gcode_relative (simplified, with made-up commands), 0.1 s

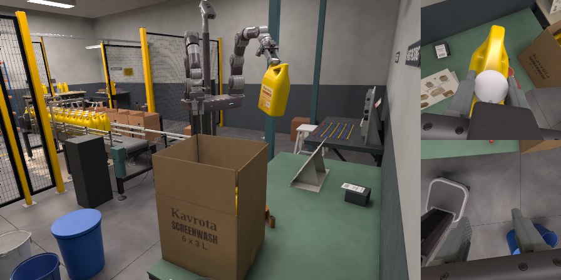R 337 -300 541, 13 -5 -99, 50 -86 11, 60. L 563 83 821, 63 -11 -77, -17 -99 0, 44. Base. Camera 1628 -989 806, -82 49 -29, 52 85 -3

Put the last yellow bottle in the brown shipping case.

T2 G91 G1 X-0.5 Y-5.1 Z0.8 A-0.1 B0.0 C-0.7 S34.7
